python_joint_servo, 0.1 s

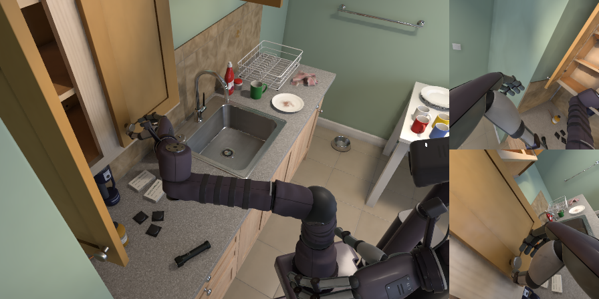R joints 113 -40 87 82 -49 59 157, 598 -468 1488, 71 -62 -34, -65 -76 0, 40, tips 15 15 139, 21 70 140, 4 71 140, -12 70 136, -28 73 121. L joints -82 -23 3 97 -54 88 114, 293 66 1574, 38 -72 -58, -88 -48 1, 114, tips 15 24 137, 21 -109 141, 4 -109 141, -13 -110 136, -28 -111 118. Torso joints 555. Camera 528 279 2095, -19 -69 -70, -97 25 1
right.servo_j([1.974, -0.699, 1.510, 1.434, -0.858, 1.030, 2.745])
right.gripper.move(0.040)
right.move_thumb(0.015, 0.015, 0.139)
right.move_index(0.021, 0.070, 0.140)
right.move_middle(0.004, 0.071, 0.140)
right.move_ring(-0.012, 0.070, 0.136)
right.move_little(-0.028, 0.073, 0.121)
left.servo_j([-1.424, -0.406, 0.055, 1.693, -0.946, 1.544, 1.991])
left.gripper.move(0.114)
left.move_thumb(0.015, 0.024, 0.137)
left.move_index(0.021, -0.109, 0.141)
left.move_middle(0.004, -0.109, 0.141)
left.move_ring(-0.013, -0.110, 0.136)
left.move_little(-0.028, -0.111, 0.118)
torso.move(0.555)

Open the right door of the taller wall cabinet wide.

right.servo_j([2.043, -0.701, 1.551, 1.400, -0.854, 1.012, 2.747])
right.gripper.move(0.033)
right.move_thumb(0.015, 0.024, 0.138)
right.move_index(0.021, 0.067, 0.140)
right.move_middle(0.004, 0.071, 0.139)
right.move_ring(-0.012, 0.067, 0.136)
right.move_little(-0.028, 0.070, 0.121)
